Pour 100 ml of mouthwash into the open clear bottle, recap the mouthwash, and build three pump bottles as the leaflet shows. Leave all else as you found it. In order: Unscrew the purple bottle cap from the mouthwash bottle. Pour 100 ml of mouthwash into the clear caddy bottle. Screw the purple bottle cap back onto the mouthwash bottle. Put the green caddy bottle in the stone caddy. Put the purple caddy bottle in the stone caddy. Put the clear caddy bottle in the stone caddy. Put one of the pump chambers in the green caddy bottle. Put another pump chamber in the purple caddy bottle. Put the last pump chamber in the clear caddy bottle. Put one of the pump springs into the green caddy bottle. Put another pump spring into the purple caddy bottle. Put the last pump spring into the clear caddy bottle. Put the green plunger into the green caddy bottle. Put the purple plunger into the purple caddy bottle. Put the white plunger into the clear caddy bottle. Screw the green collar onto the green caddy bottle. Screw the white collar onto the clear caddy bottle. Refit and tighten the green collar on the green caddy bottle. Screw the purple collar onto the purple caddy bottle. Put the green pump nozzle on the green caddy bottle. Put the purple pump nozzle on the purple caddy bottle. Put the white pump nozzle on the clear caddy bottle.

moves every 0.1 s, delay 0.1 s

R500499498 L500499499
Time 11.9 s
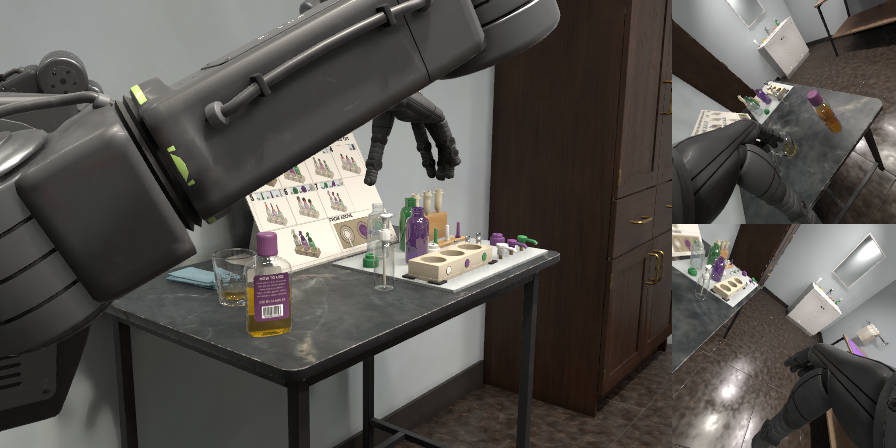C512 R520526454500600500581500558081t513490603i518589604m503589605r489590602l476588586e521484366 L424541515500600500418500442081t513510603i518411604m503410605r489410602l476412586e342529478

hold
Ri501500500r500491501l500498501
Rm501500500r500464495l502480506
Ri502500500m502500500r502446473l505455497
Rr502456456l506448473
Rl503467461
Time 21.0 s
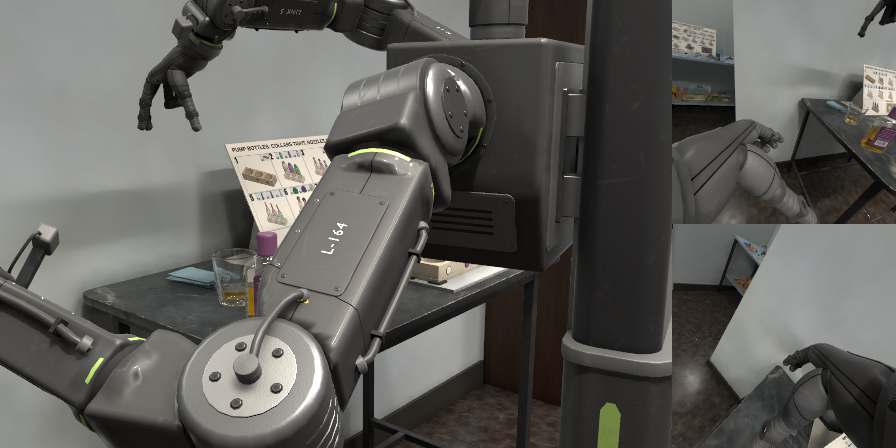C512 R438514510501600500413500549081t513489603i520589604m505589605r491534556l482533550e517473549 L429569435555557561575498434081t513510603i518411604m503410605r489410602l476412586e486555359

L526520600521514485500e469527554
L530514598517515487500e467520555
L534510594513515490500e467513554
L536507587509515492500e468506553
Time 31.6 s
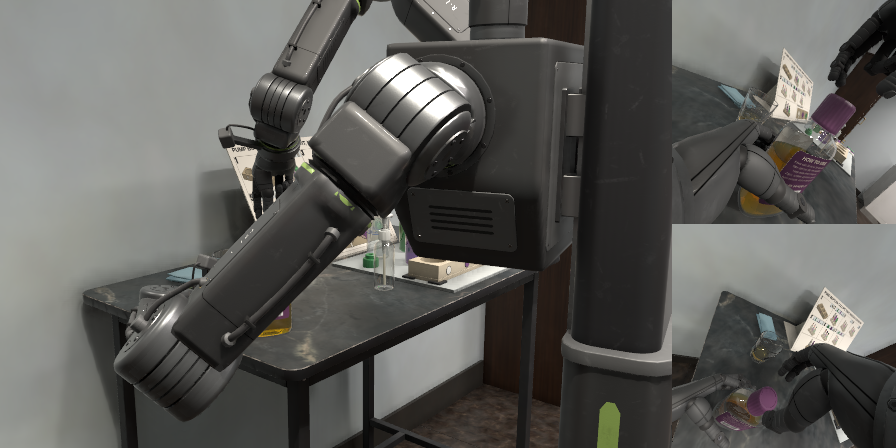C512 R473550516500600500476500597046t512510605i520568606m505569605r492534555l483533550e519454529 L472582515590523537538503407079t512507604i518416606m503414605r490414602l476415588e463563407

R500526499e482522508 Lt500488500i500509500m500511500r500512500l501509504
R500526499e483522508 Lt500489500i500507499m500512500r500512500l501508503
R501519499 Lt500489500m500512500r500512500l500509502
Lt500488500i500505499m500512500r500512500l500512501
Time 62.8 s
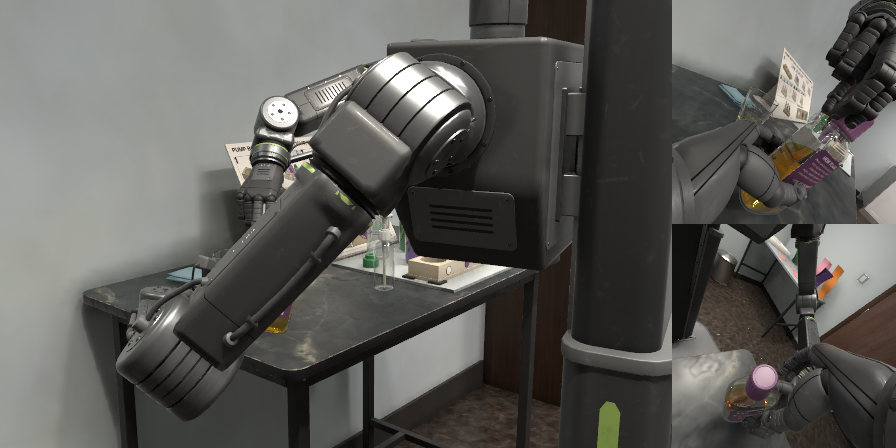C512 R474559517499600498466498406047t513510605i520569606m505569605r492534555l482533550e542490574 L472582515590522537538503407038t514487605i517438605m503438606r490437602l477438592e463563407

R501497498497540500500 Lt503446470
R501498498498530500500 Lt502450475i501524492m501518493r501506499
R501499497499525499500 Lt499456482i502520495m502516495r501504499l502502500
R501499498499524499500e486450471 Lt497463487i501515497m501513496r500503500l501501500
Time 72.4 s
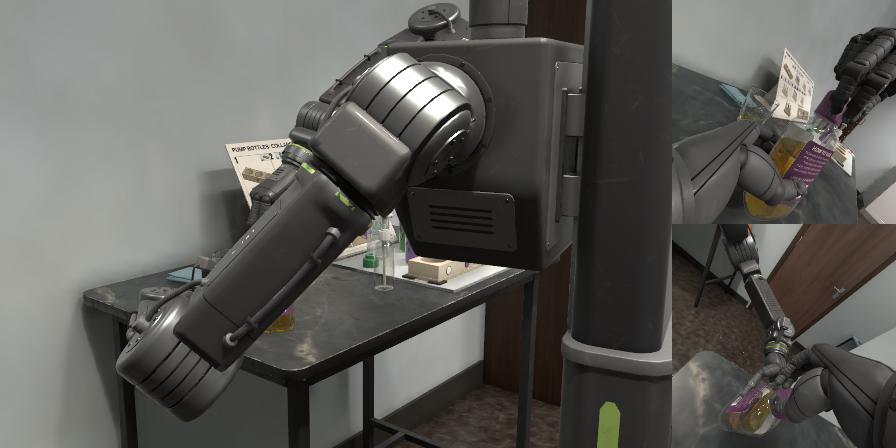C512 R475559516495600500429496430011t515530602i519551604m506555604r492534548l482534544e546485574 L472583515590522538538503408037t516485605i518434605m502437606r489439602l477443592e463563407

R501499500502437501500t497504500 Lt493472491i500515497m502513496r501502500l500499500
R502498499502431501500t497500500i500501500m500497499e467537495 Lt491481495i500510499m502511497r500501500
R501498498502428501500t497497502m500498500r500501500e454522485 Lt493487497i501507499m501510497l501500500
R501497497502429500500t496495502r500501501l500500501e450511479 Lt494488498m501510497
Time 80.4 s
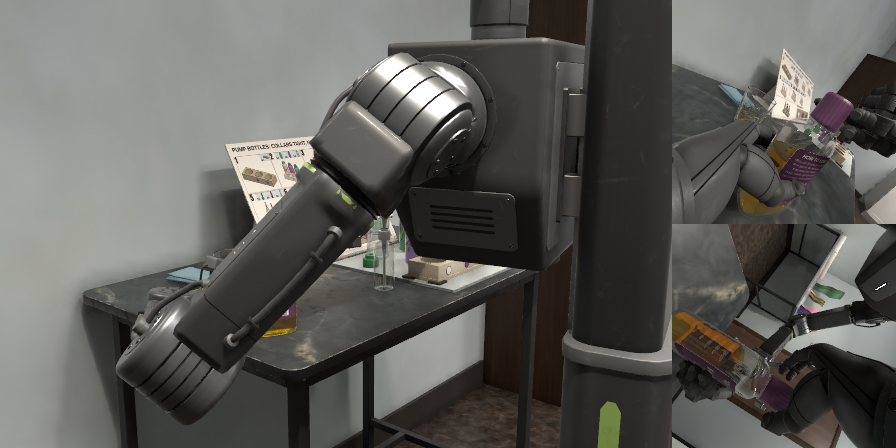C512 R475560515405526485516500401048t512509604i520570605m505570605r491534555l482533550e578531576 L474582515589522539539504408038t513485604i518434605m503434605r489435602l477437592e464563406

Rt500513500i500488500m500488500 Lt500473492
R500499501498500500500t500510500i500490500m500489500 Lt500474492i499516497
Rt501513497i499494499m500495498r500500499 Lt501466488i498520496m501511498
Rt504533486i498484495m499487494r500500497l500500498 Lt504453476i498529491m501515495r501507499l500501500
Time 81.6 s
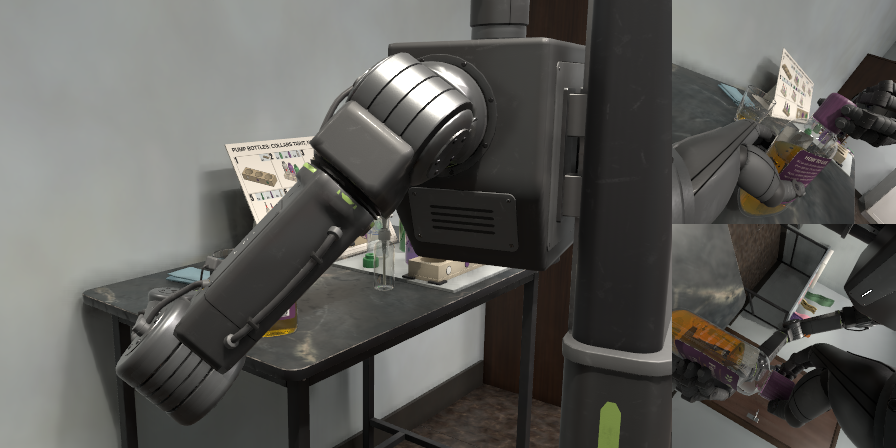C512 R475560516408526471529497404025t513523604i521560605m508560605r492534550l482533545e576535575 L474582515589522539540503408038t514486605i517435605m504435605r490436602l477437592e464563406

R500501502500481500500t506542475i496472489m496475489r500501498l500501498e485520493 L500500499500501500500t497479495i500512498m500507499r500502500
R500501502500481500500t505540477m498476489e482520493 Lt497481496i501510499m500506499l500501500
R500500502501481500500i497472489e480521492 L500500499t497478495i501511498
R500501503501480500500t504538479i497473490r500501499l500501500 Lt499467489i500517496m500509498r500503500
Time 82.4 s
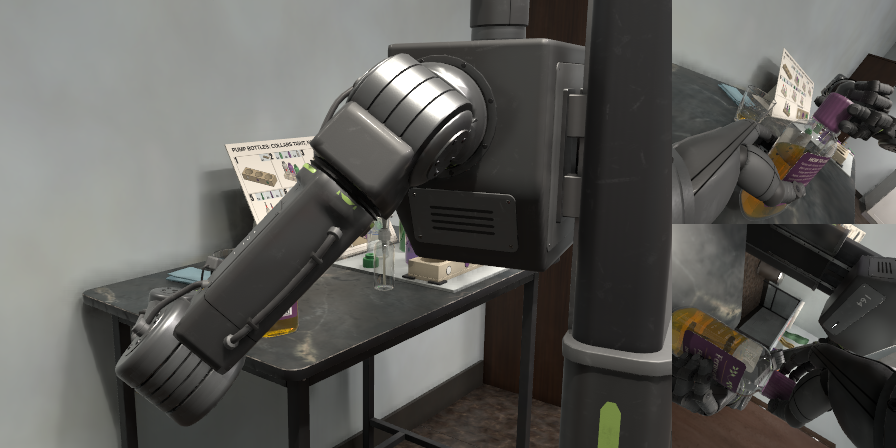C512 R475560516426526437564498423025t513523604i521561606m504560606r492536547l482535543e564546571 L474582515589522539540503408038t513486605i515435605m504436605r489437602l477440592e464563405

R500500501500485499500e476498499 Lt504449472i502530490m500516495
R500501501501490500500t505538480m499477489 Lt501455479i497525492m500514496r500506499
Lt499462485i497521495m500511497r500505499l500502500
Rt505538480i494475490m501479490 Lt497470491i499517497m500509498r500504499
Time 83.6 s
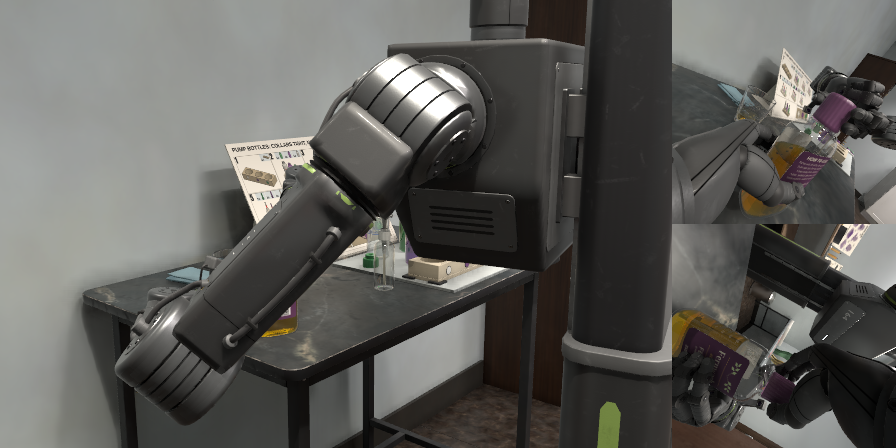C512 R475560516436526428574497433030t511519604i520562606m503561605r492536547l482535543e558545570 L474582515589522539539503408038t513485605i518435605m504435606r490436602l477439592e463563406

Rt501494500i500505500m500505500r500499501l500500501
Rt501490500i500510499m501510499l500499503 Lt504450473i497530490m500517495l500502499
Ri499509499m502510499r500498505 Lt502456480i497526493m500514496r500506499l500501500
Rt500495500i500504500m502505500r500499504l501498503 Lt500463486i497521495m500512497r500505499
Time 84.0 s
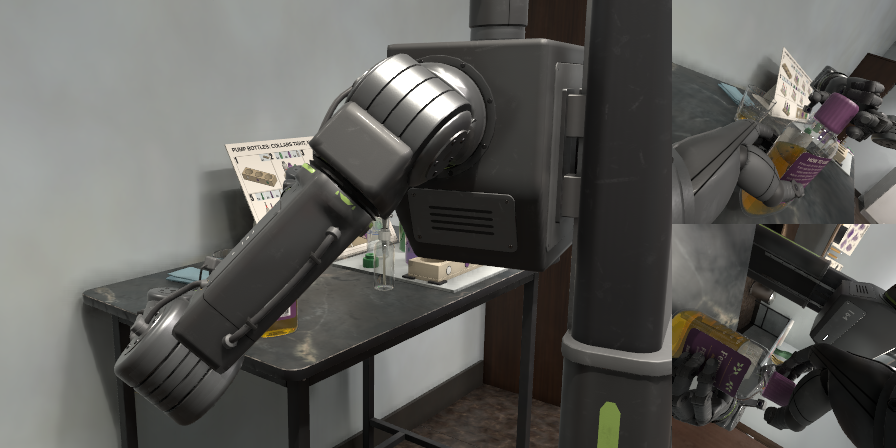C512 R475560516436526428574498433047t512511604i520571605m504571605r492535549l482534545e558545570 L474583515590522538539503408038t512485605i519435605m504435606r490436602l477438592e463563406

Rt500499500i500498500m501499500l501499503 Lt499471491i498517497m500510498r500504499
Rm501496500r500501503l501499502 Lt498479495i499512498m500507498r500503499l500501500
R500499499500500499500i500497500m500497500 Lt497484497i499510499m500506499r500502500
R500498499503502495500r500500502l500500502 Lt498485497i500509499r500501500l500500499
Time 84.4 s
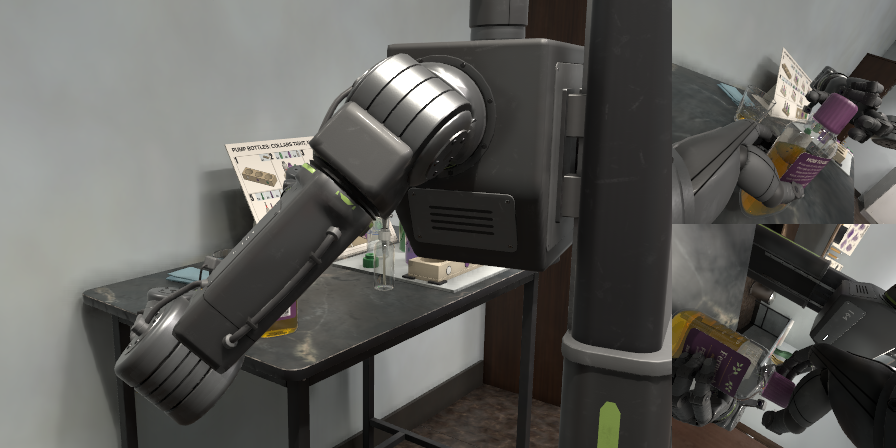C512 R475560516436526428574497433047t512510604i520569605m505569605r492535553l482533548e558545570 L474582515590522538539503408039t512487605i518435606m504435606r490436602l477438592e463563406

R501498498506503490500 Lt499477494i500513498m500507498r500502500
R501497498509505486500r500500501 Lt502462487i500521495m500511497r500504499l500502500
R501496498511506482500r500500501 Lt506448473i499530490m500517495r500507498l500504500
R500496498512507480500 Lt507446468i499533488m500518494r500508498
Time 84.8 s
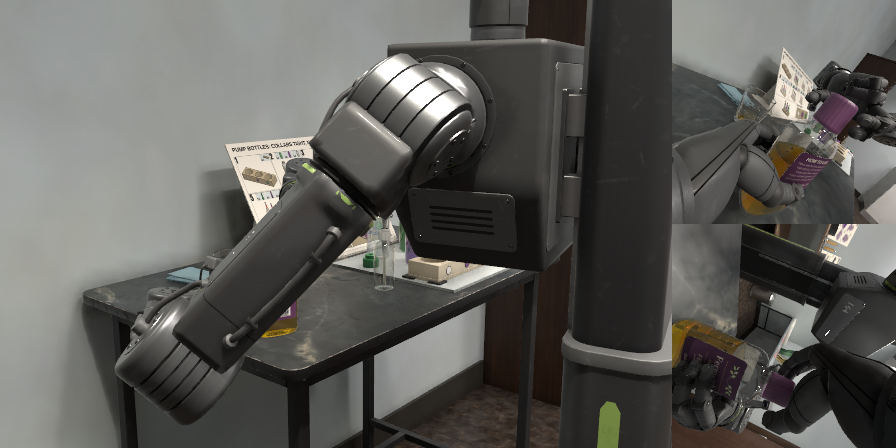C512 R475560516437540434571493429046t512510604i520568605m505569605r492535554l482533550e557542572 L474582515590522538539503408038t512486605i518435606m504435606r490436602l477438592e463563406

R500496498513507479500 Lm500519494
R500496498513508479500r500499501 Lt507448469m500518494l501504500
R500496498513508479500e487479506 Lt506451473i505530490m501517494r501507499
R500496498513508479500 Lt504457480i505526493m501515496r501506499
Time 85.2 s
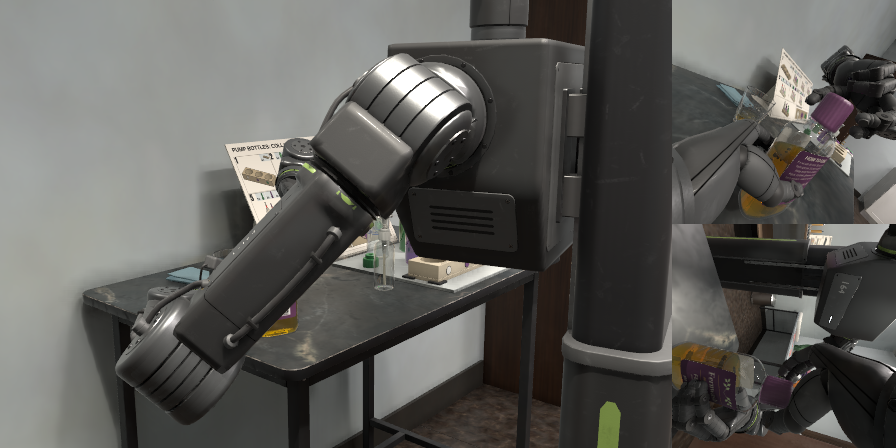C512 R475560516444563446562489422046t512510604i520568605m505569605r492534556l482533550e554537574 L474582515590522539539504408037t512485605i514435605m503435606r489436602l476439592e464563406

R499496498513507479500e482475505 Lt501464486i504522495m501512497r501504499l501502500
R500496497513507479500e481475504 Lt499471492i501516497m500509498r500503500l500501500
R499497498513507479500e478471503 Lt498477494i501513498m500508498r500502500
R499497498513507479500e476471501 Lt498481496i500511499m500506499
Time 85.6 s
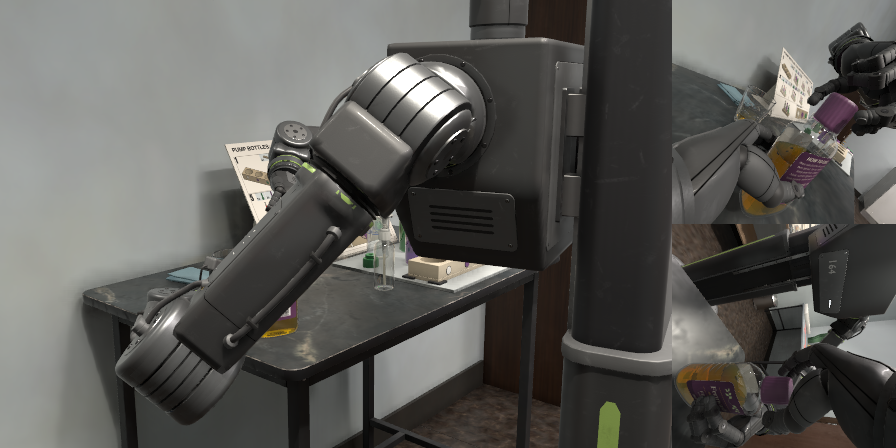C512 R475560516458582461553487416046t512510604i520568605m505569605r492534556l482533550e549528575 L474583515590522539539503408039t512486605i518435606m504435606r490436602l477439592e464563406

R499497498513507479500e475469500 Lt498484497i500509499m500505499r500502500l499501500
R499497497513507479500e474466498 Lt499476494i500512497m500507498
R499497497513507479500e473464496 Lt502463487i500520495m500511497r500504499l499502500
R499497498513507479500e471463493 Lt506449474i500529491m500516495r500507499l500503500
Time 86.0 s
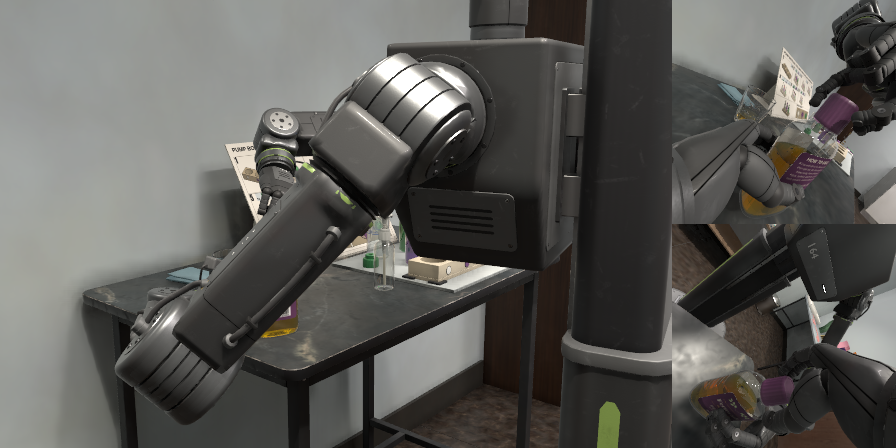C512 R475559516476594476543488411046t512510604i520568605m505569605r492534556l482533550e541518575 L474582515590522538539503408039t512487605i517435605m504435606r490436602l477439592e464563406

R499498498513507480500e471462491 Lt507446468i499531489m500518494r500508498l500504500
R499498498512507482500e474465490 Lt507446468i499532489e500500500
R499499499510506485500 Lt507447469
R499499499507504490500 Lt506450473i505531490m501517495r501507499l501504500
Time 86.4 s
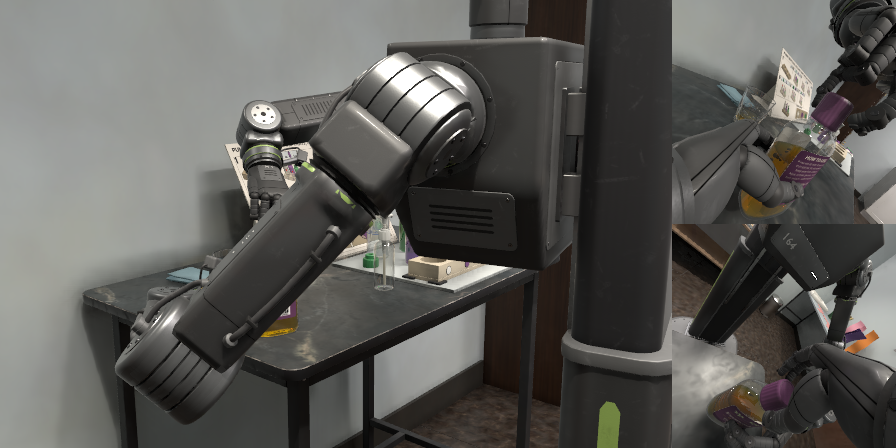C512 R475559516495599490534493406046t512510604i520568605m505569605r492534556l482533550e533507572 L474582515589522539539504408037t512485604i512435605m502435606r489437602l476440592e464563406

Lt503455479i505527492m502515496r501506499
Lt501462485i505523494m502512496r501504499l501503500
Lt499470490i505518496m501510497r500503500l501502500
Lt497476494i503514498m500508498r500502500
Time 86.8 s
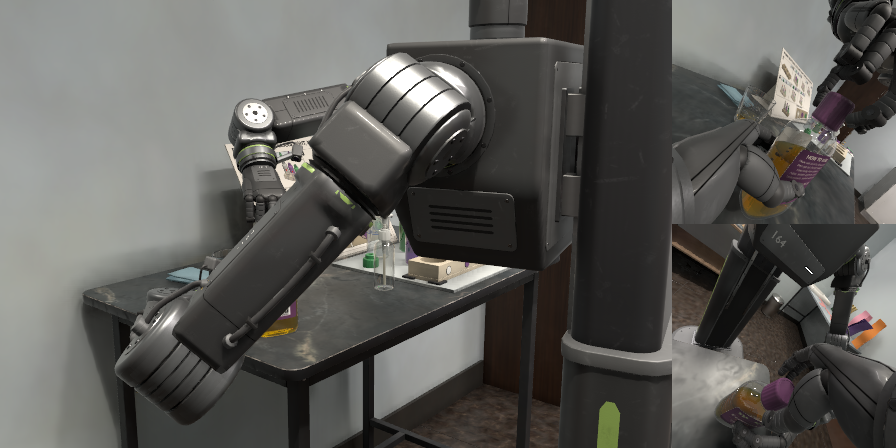C512 R475559516500600494532494406046t512510604i520568605m505569605r492534556l482533550e531506571 L474583515590522539539503408038t513486605i517435605m504436605r489437602l477440592e464563406

Lt497480496i502511499m500506499l500502500
Lt497483497i501507499m500504499r500501500l499501500
Lt498478496i501509499m500505499r500502500
R501499500500503500500 Lt500467490i500515497m500508498r500503499l499502500
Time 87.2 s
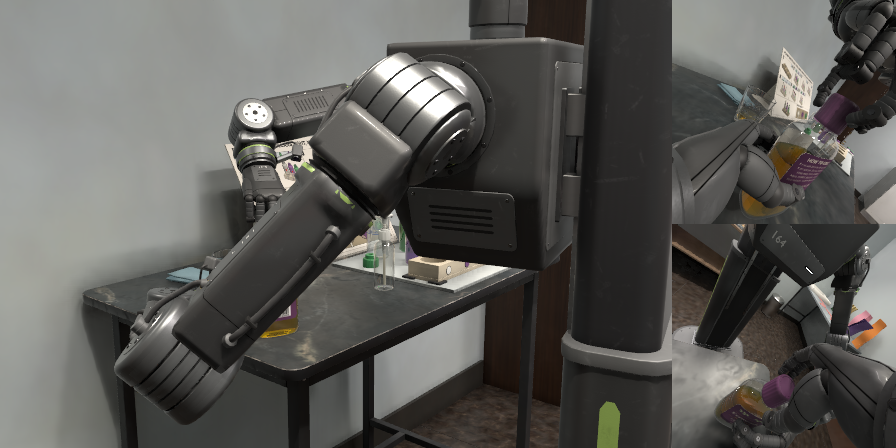C512 R475559516500600494532494406046t512510604i520568605m505569605r492534556l482533550e531505571 L474583515590522538539503408040t511488605i518436606m504436606r489436603l476439592e463563406

R501499500500509499500 Lt504453479i499524493m500513496r500506499l500503499
R501500500500522499500e517495508 Lt507445468i498531489m500517494r500507498l500504499
R501500500500540498500 Lt507445467
R501500500500554497500 Lt507447469i500532489
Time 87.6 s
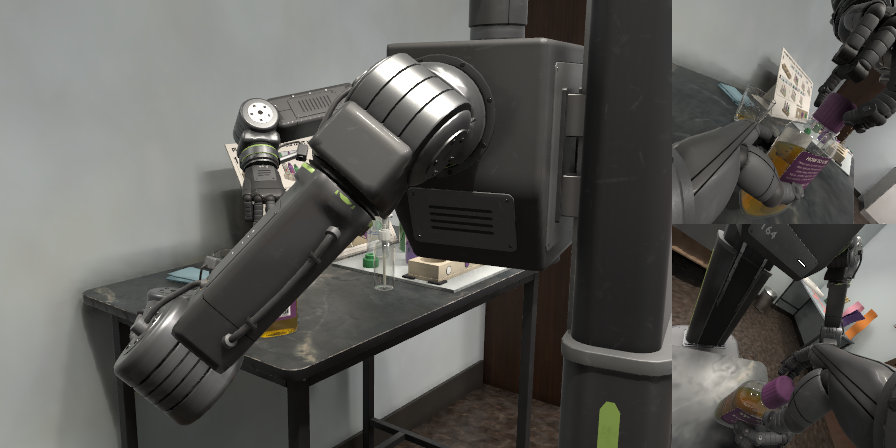C512 R475559516500600494512495401046t512510604i520568605m505569605r492534556l482533550e535504573 L474582515590522538539504408037t511485605i513435605m503436605r488437602l476440592e463563406

R501499499499562497500e540483514 Lt506450473i504530490m501516495l501504500
R501498499499564497500 Lt504455479i502526492m501514496r501505499l501503500
R501498498498562497500 Lt502462485i498520495m501511497r501504500l500503500
R502498498498558498500 Lt500470491i499516497m500509498r500503500
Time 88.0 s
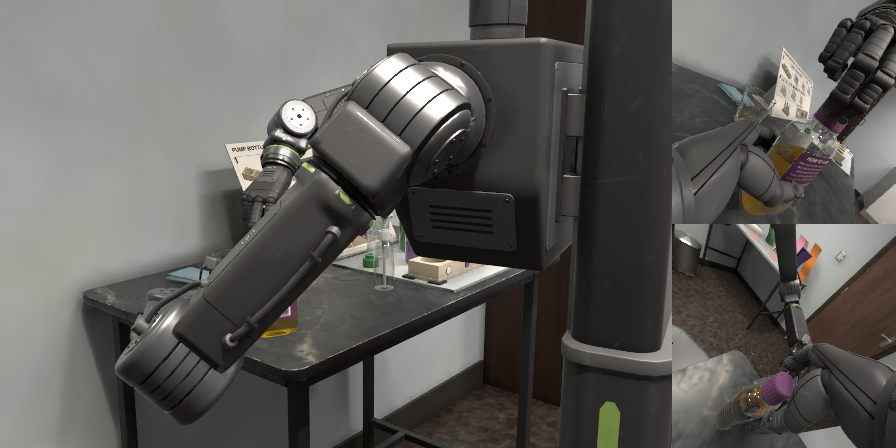C512 R475560517501600496446497416046t512510604i520568605m505569605r492534556l482533550e546497577 L474583515590522538539503408038t512486605i518435606m503436606r489436602l476439592e464563406

R502498497498555498500e511478499 Lt499478495i501511498m500506499r500502500l500502500
R502498497499553498500e505498501 Lt498484497i501508499m500505499
R500497497499556498500 Lt499487498i501506499m500504499r500501500l500501500
R499497499499561498500 Lt500484497i500507499
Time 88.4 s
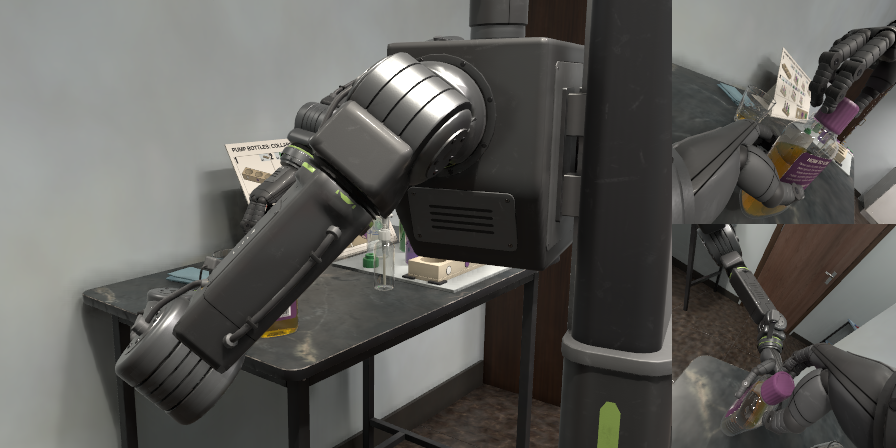C512 R476560516502600495408500461046t512510604i520568605m505569605r492534556l482533550e549494577 L474582515590522538539503408040t511488605i518435606m504436606r489436603l477439592e464563406

R498497499499565499500e470507492 Lt502471492i499513497m500508498r500503499l500502500
R498497499500567499500e455491482 Lt505455481i499523493m500513496r500505499
R498498498500568498500e442469468 Lt508445468i499531489m500517494r501507498l500504500
R499498498501567497500e437449454 Li499531489m501518494
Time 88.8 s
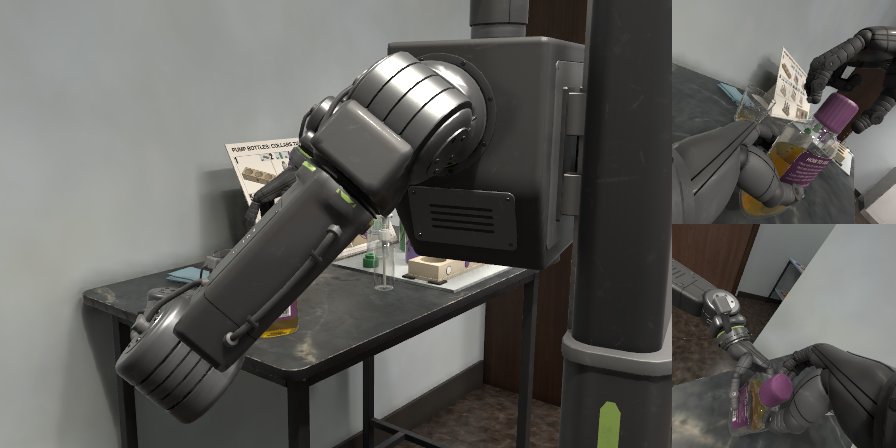C512 R476559516501600492405503532046t512510604i520568605m505569605r492534556l482533550e537492573 L474583515590523538539503408038t512486605i520436605m503436605r489436602l477439592e464563406

R500499499502567496500e438438440 Lt508446467
R501498501502567496500e445437429 Lt507447471i492527491m500515495r500506499
R501498502503555497500e459449436 Lt506452477i491522493m499512496r500504500l499503500
R501497502503536498500 Lt505459484i491518495m499509497r500503500
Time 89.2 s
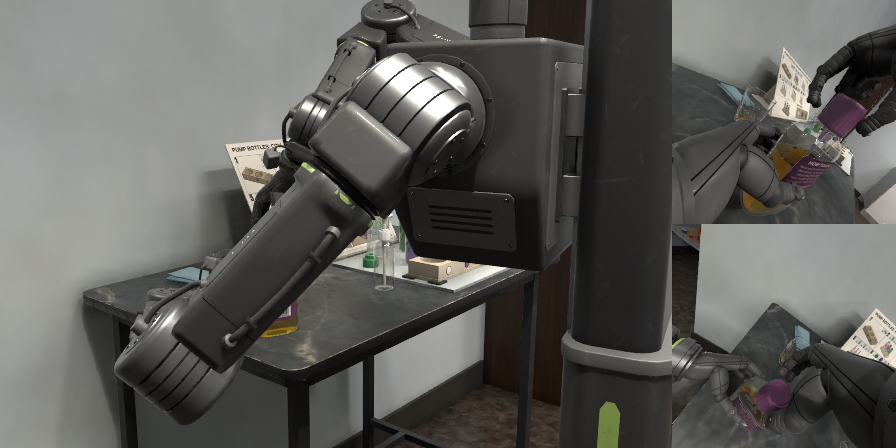C512 R475560516500600492449507586046t512510604i520568605m505569605r492534556l482533550e520474553 L474583515590522538539503408038t512487605i522437606m504436605r490437602l477439592e463563406

Lt504467490i494516496m500508498
Lt502476494i497513497m500507498r500502500l501502500
Lt502483497i498510499m500505499
Lt501485497i499509499r500501500l502501500
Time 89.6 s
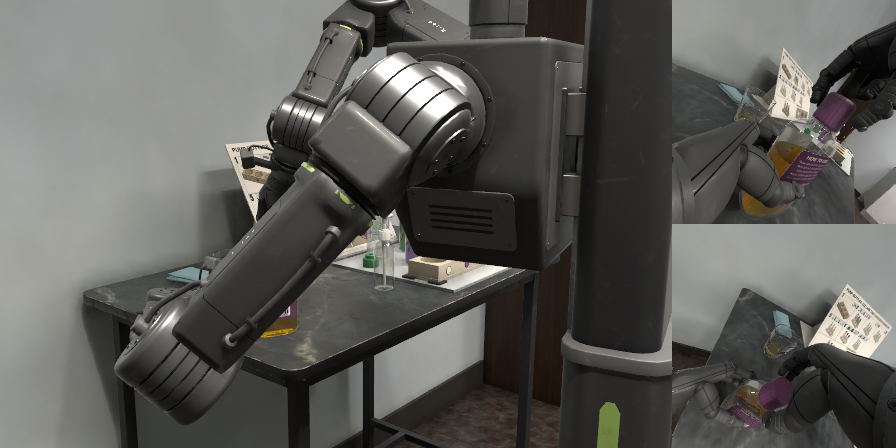C512 R475559516499600494463506593046t512510604i520568605m505569605r492534556l482533550e518470548 L474582515590522539539503408039t513487605i518435605m503435605r489436603l476439592e464563406

R501500499t500504500i500497500m500497500 Lt501480496i499511498m501506499r500502500
R500500498500500499500t500505500i500495500m500491500e498497495 Lt503467490i499517496m501509498r500503499l501501500
R499500497t500505500i500495500m500495500e497495492 Lt506452478i499527492m501514496r500506499
R499500498500500499500t500504500i500495500m500495500e498495493 Lt508445467i499532488m500517494r501508498
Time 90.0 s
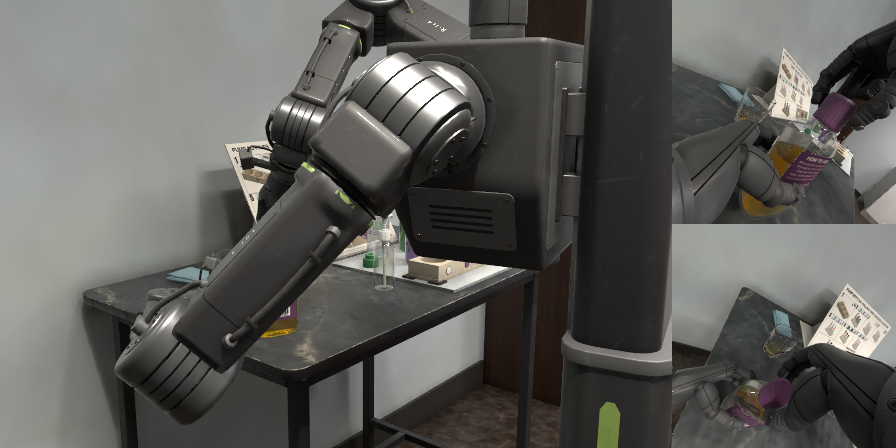C512 R475559516500600494463506593037t512514604i520564605m505562605r492534556l482533550e517469547 L474583515590522539539503408038t513486605i518435605m504436605r489437602l477439592e464563406

R500499499500500499500t500504500i500495500m500496500 Lm500518494l500502500
Ri500496500 Li499533488
R501500499500498500500t500504500i500497500m500501500 Lt507449470i500531489m501517494r501507499
R501500499500489501500t501506499i499497499m500497499r500500499e504494500 Lt505454478i499527492m501514496r500505499
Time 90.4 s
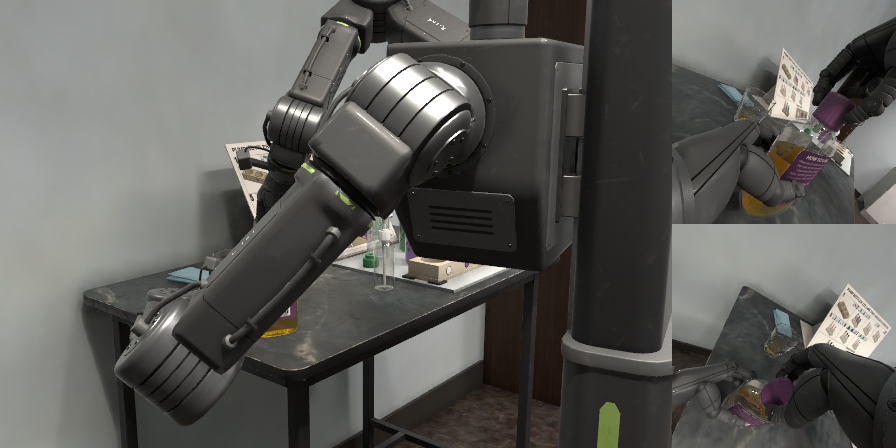C512 R475559515501600494462506592030t512517604i520560605m505560605r492534556l482533550e517469546 L474583515590522539539504408037t513485605i518435605m503436605r490437602l477439592e464563406

R501500499500480501500t503527491i498487496m500487495r500500498l500500498 Lt503460484i499522494m501512497r500504499
R501499500500473502500t505542478i497477491m499477489r500500497 Lt502468490i502518497m501510498r500503499
R501499500499470502500t505541478i498477492l501500498 Lt501477494i500513498m501507498r501502500l501501500
R502499500499469502500t503535484i498479493m500480492r500500498l501501498 Lt499484497i499510499m501506499r500501500
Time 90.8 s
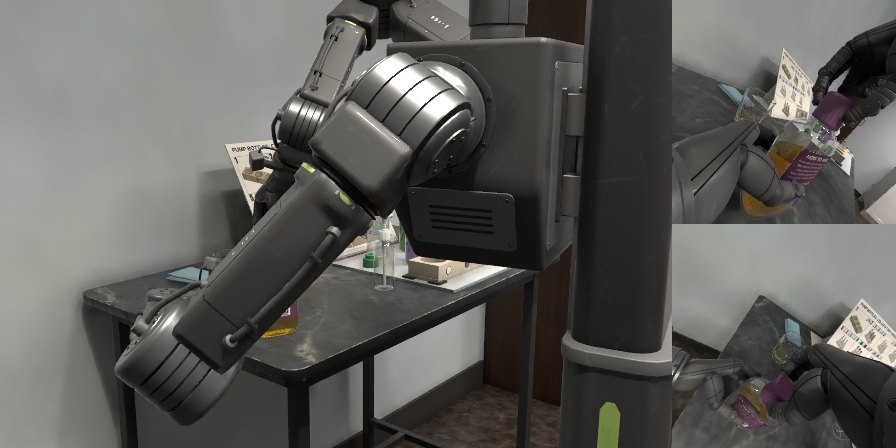C512 R475559515501600494440506580024t514522603i519559605m502559604r492534553l482533548e520467548 L474583515590522539539503408039t513486605i518434606m503435606r489436602l477439592e464563406

R502499500500471502500t501527490i499483496m503485495r500500498 Lt499486498i499508499m500505499
R501499500500479502500t499519494i498489498m503489497r500500498l500500498 Lt499484497i500510499m500505499r500501500l500500499
Rt498511497i499493499m502494499r499500498l500500498 Lt501471492i500516497m500508498r500503500
Rt497503499i499498499m501498499r499500498 Lt504455480i500525493m501513496r501505499l500501500
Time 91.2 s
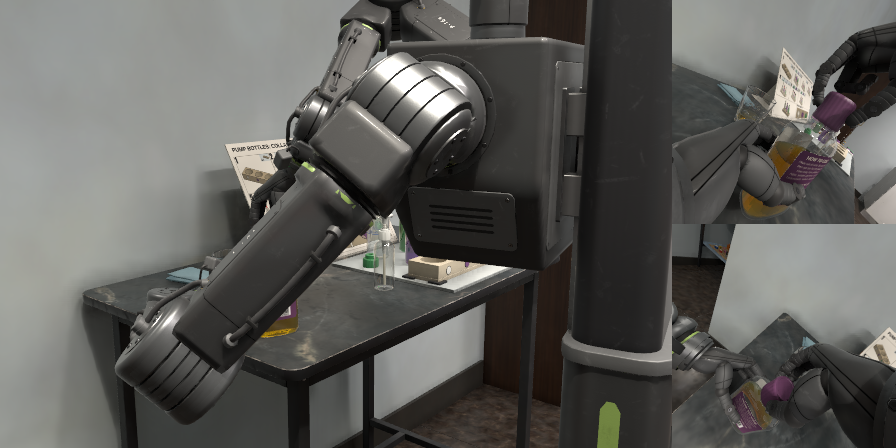C512 R475559515501600494422505562026t513520604i520559605m505559605r492533551l483533546e525468553 L474582515589522539539503408039t513487605i518435606m503435606r489436602l477439591e464563406

R501500500500499500500t499499500i499500500m501500500r500500498l500500498 Lt507445468i499532488m501518494r501507498l500503500
Rr500501500l500501500 Lt507446467i499533488r501508498
Rt500503500i500499500m500499500r500501502l500500502
Rt500510498i500496499m499497499 Lt505449471i495530489m499516494r500506499
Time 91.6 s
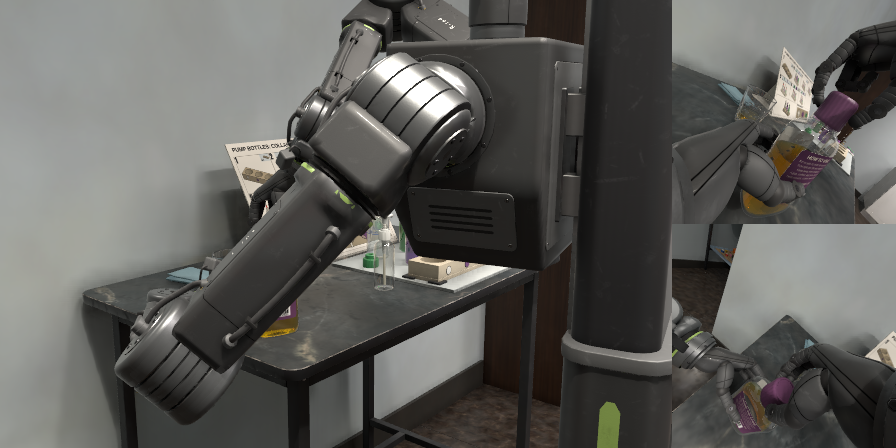C512 R475559516501600494421505561030t513517604i520559605m506559605r492534550l482534545e525468554 L474583515590522538539503408038t513485605i519435606m504436606r490437602l477439592e464563406

R501499499500497500500t500516496i500493498m499493498r500501500l500500501e502506506 Lt504455479i498526492m500514496r500505499
R501499499500486501500t501519495i499491498m500491497r500501498l500501498e512517521 Lt503462485i500522495m500512497r500504499
R501499499499472502500t501517496e525529536 Lt502469490i503517496m501510497r500503500l501502500
R501499500499456503500t501516496m500490497r500500498e539538546 Lt500478495i501513498m500507499r500502500
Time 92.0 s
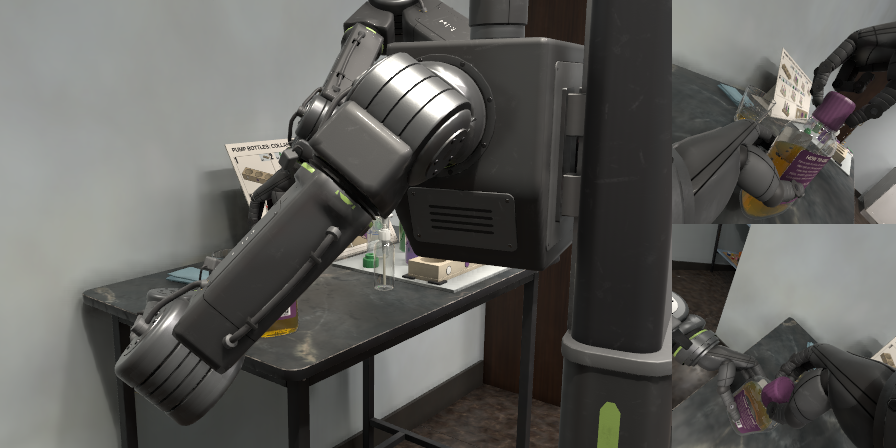C512 R475559515502600494414504551026t512520604i520559605m505559605r492535550l482534545e528471559 L474583515590522539539504408038t513486605i517435606m503436606r489436602l477439592e464563406

R501500501499444503500t501515496m500491497r500501498l500501498e548542547 Lt499486497i500508499m500505499r500501500l501501500
R502500501499436504500e550542541 Lt499487498i500507499m500504499
R502500501499434505500t501514496i499493498e543533530 Lt499485497i500508499
R501499501498438505500t500514497m500493498r500500499 Lt501471492i500514497m501508498r500502500
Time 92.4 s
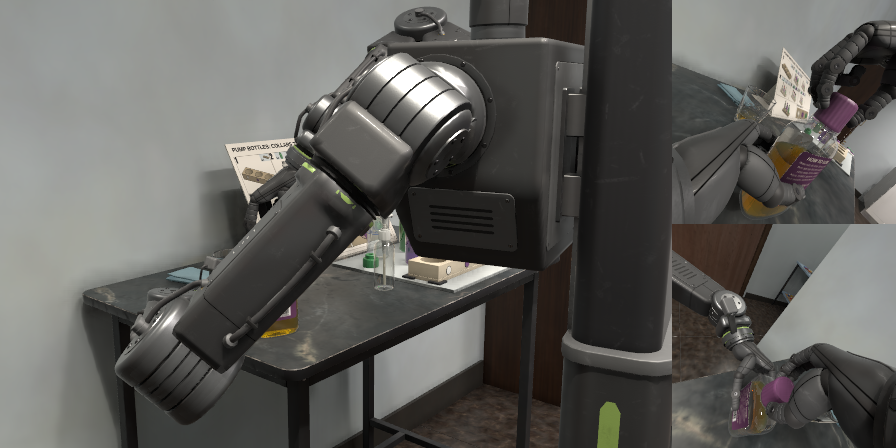C512 R475559515504600494401503488026t514520604i520558605m505559605r492536548l482535543e542484572 L474582515589523539539503408040t512488605i517435606m503436606r489436602l477439592e464563406

R500499501498444505500t499513497e514507507 Lt505455481i500524493m501513496r501505499l500502500
R498499501498448505500t499516496i499492498m500492498 Lt508444467i500532488m501517494r501507499l500503500
R498499500498448506500t499517495i499491498m500491497
R499499499497445505500 Lm500518494r500507499
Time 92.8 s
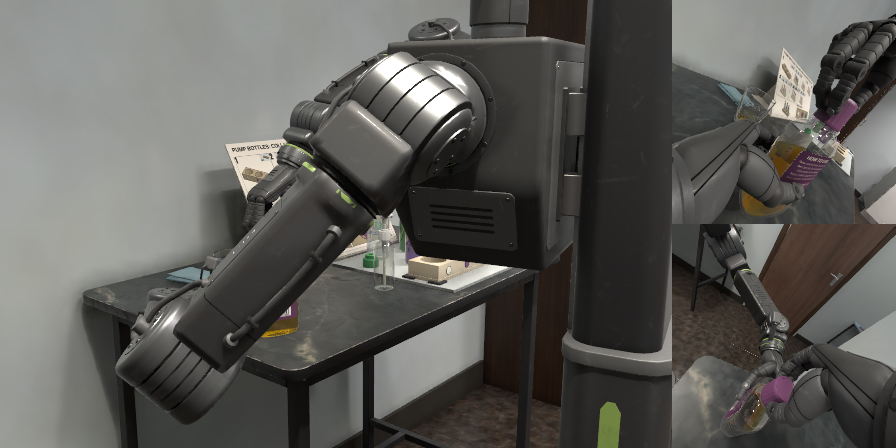C512 R475559516503600496425499434026t513520604i520559605m505559605r492536547l482535543e546488575 L474582515589522539539504408037t512486604i512436605m503436605r490437602l476440592e464563406

R500499499497441504500m500491497 Lt507448470i505530490m501517495
R501499498497436504500e472537496 Lt505452476i505527492m501515496
R501499497497433504500 Lt503458482i503523494m501513496r501505499
R501499497497433504500 Lt500466488i499519496m500510497r500504499l499502500
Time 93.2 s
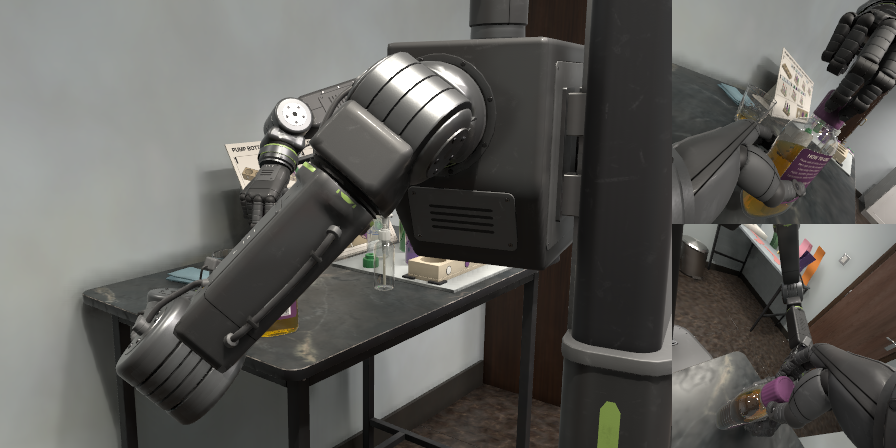C512 R475559516501600496483496402026t513520604i520558605m505559605r492536547l482535543e540500575 L474583515589523539539503408038t514486605i517435605m504436606r490437602l477440592e464563406

R501499497497450502500t500516496 Lt498474493i500514497m500508498r500503499l499501500
R500499497498470501500e477505489 Lt497482496i500510499m500506499r500502500
Lt497485497i501508499m500505499r500501500l500501500
Rt500515496i499492498m500492497 Lt497484497
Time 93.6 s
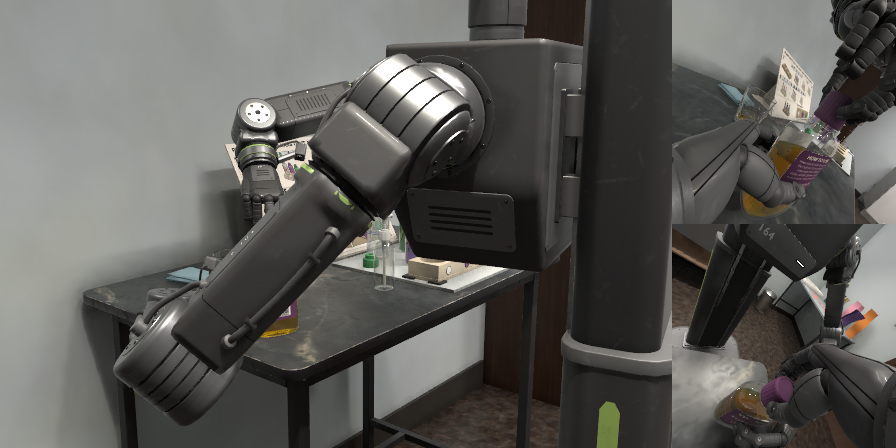C512 R475559516501600494526494404026t513520604i520559605m505559605r492536547l482535543e531504571 L474583515589522539539503408039t513487605i517435606m504436606r489436603l477440592e463563406

R501500499t499510498i499495499m500494498 Lt499473493i501513497m500507498r500502499
Rt499509498 Lt502458483i500522494m500512496r500505499l500502500
Lt507445468i499531489m500517494r500507499l500503500
Rt500506499i500497500m500497499 Lt507445467i499532489
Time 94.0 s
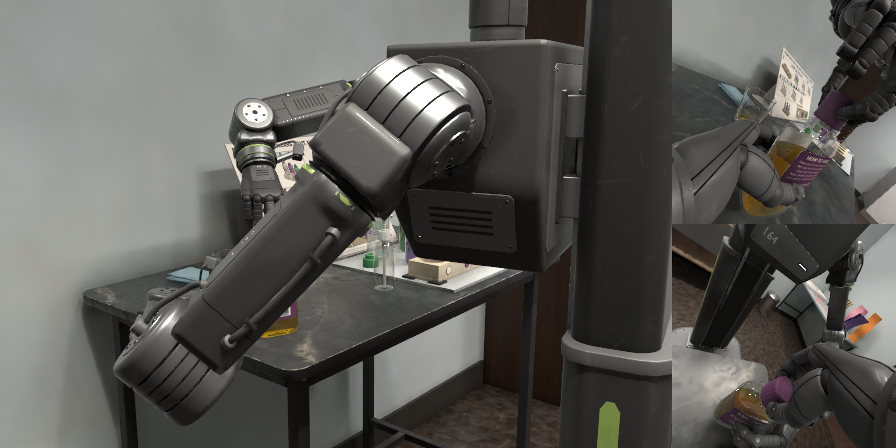C512 R475559515501600494527494404027t513519604i520559605m505559605r492536547l482535543e531503571 L474582515590522538539503408038t512486604i515436605m504436605r489437602l477439592e463563406

Rt500501500i500499500m500499500 Lm500517494r501507499l500504500
Rt501500500i500501500m500501500 Lt507447469i502531489
Rt500499500i500501500m500501500 Lt505450474i495528491m500515496
R501500500t500498500i500502500m500502500 Lt503456480i492523493m500512496r500505499l500503500
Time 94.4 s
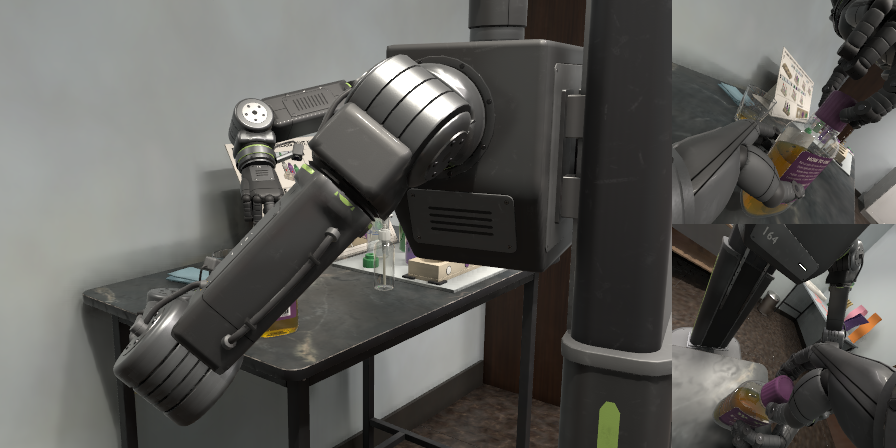C512 R475559515501600494527494404030t513519604i521561606m505561606r492536547l482535543e530503571 L474583515590522538539503408038t512486605i525436605m504436605r490437603l477439592e463563406

Rt500497500i500502500m500502500 Lt502463486i492519495m500510497r500504499
Rt500492500i500507500m500508500r500499502l500499501 Lt502471492i495516497m500508498r500503499l501503500
Rr500498505l500498504 Lt501480496i497511498m500506499r500502500l502501500
Rm500505499r500500504l500499503 Lt501485497i497508499m500505499r500501500
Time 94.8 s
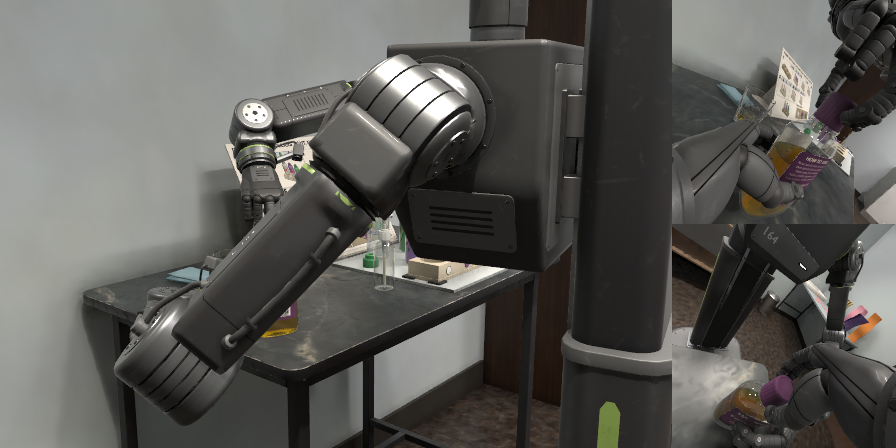C512 R475559516501600494527494404042t513512604i521566606m505567606r492535549l482534544e530503571 L474582515590522538539503408039t511487605i518435606m503436606r489436602l477439592e463563406

Rr500500502l501499505 Lt501487498i499507499m500504499l501500500
Ri499501500r500500502 Lt502480496i499510499m500505499r500502500l500499500
Lt504465489i499518496m500510497r501504499
R501500499500503500500 Lt507450475i499528491m501515495r501507499l500501500
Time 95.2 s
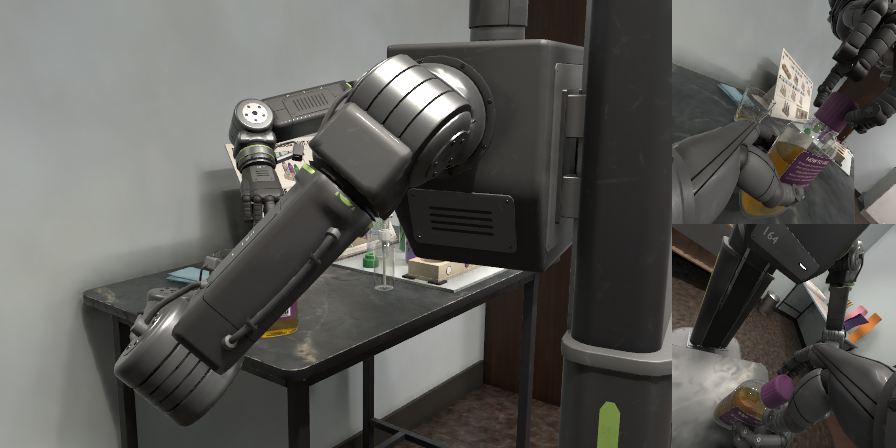C512 R475559515501600494527494404046t513510604i520568606m505569605r492534553l482533549e530503571 L474582515590522539539503408039t512487605i518435606m503435606r489436603l477438592e463564406

R501500499500508500500r500500502l500500501 Lt509445467i499533488m501518494r501508498
R501500500500520499500 Ll500502500
R501499500501537498500 Lt508447468l500503500
R501499500501552497500r500500501e535486514 Lt506450472i499531490m500517495
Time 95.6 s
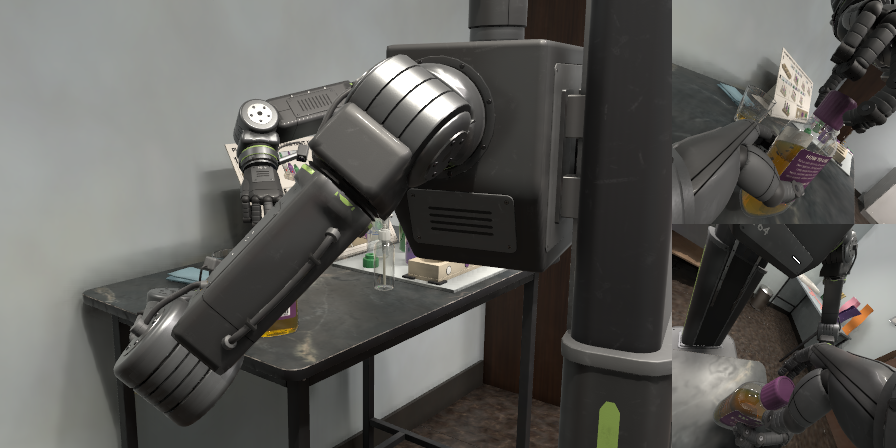C512 R475559516501600494509494401046t513510604i520568606m505569605r492534554l482533550e534503573 L474583515590522538539503408037t513485605i518435606m504435606r490436602l477438592e463564406

R501499499500561497500 Lt505455478i499527492m500515496r500506499
R501498499500562497500e531470507 Lt503461484i498523494m500512497r500505499l500501500
R501498498499559497500 Lt502468490i496518496m500510498r500504499
R501497498499555498500 Lt501477494i498513497m500507498r500502500
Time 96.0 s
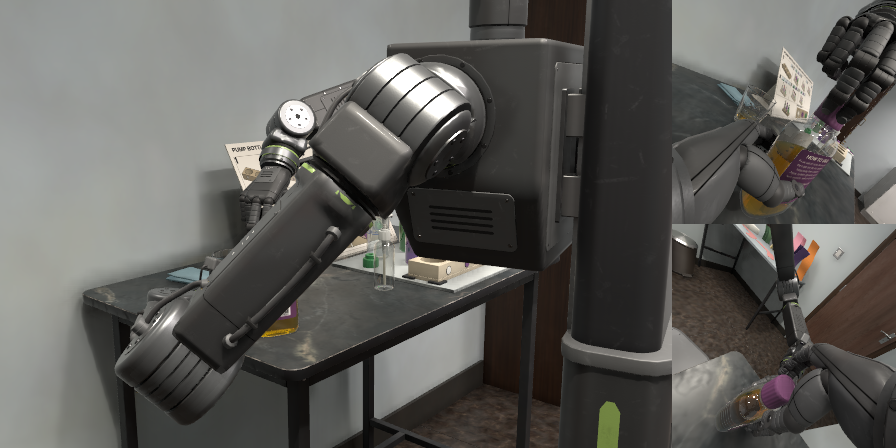C512 R475560516502600496445497416046t513510604i520568606m505569605r492534555l482533550e545495576 L474583515590522538539503408038t513486605i518435606m504435606r490436602l477438592e464563406

R502498498499551498500e505460491 Lt500486498i499509499m500505499r500501500l501500500
R502498497499548498500e503484497 Lt500488498i500507499m500504499
R502498497499548498500 Lt501484497i499509499m500505499
R500498499500553498500 Lt503471492i499515497m500508498r500503499l500499500
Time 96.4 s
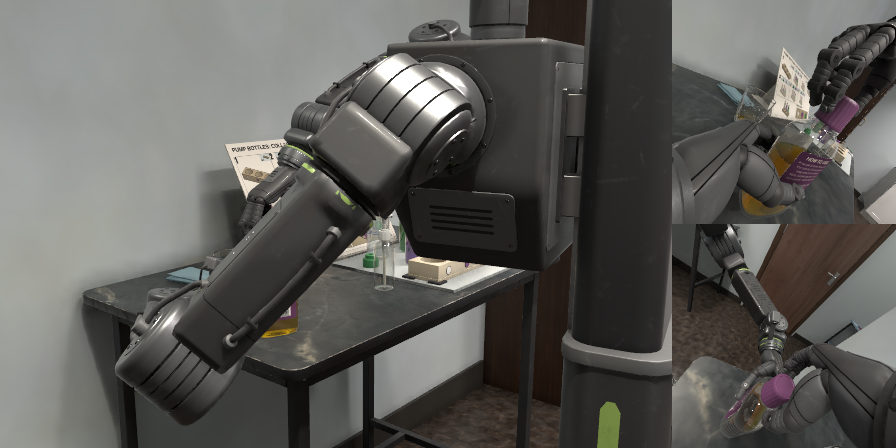C512 R476560515503600494410500457046t513510604i520568606m505569605r492534555l482533550e546487574 L474582515590522538539503408040t512487605i518435606m504435606r490436603l478438592e464563406

R498497500501559498500 Lt506455481i499524493m500513496r500505499l499500500
R497497499501564498500e464504488 Lt508446468i500532488m500518494r501508498l499501500
R497497499501566499500e453492478 Li500533488
R499498498502566498500e444472463 Lt508447468m501519494
